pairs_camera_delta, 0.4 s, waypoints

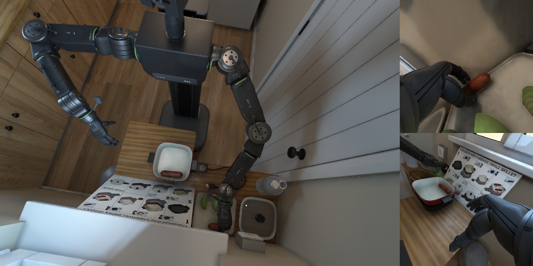R -375 -1 830, 35 17 92, 27 92 -27, 81, tips 13 -10 103, 18 89 104, 3 89 105, -10 90 102, -24 88 86. L 93 444 895, -8 73 68, 2 -68 73, 36, tips 12 -15 104, 20 -64 105, 5 -64 105, -8 -34 56, -18 -33 50. Base. Camera 1007, 6 -30 -95

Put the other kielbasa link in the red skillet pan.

R: position x=+0 y=+0 z=+0 thumb thumb_x=+0 thumb_y=+0 thumb_z=+0 middle middle_x=+0 middle_y=+0 middle_z=+0 little little_x=+1 little_y=-1 little_z=+0 | L: position x=+0 y=+1 z=+0 grip=-14 thumb thumb_x=+0 thumb_y=-7 thumb_z=+0 index index_x=-1 index_y=+5 index_z=+0 middle middle_x=+0 middle_y=+7 middle_z=+0 ring ring_x=+0 ring_y=+0 ring_z=-1 little little_x=+0 little_y=+0 little_z=-1 | base forward=+0 left=+0 turn_left=+0.0
